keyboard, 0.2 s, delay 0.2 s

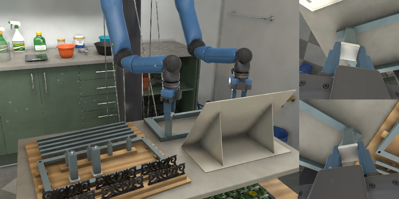R 94 515 1134, -1 100 0, -45 0 -89, 33. L 427 510 1269, 1 100 0, -99 1 10, 33. Base. Camera 1492, 1 37 93, 100 -2 0

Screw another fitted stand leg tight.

R> e22 x33 L> x10
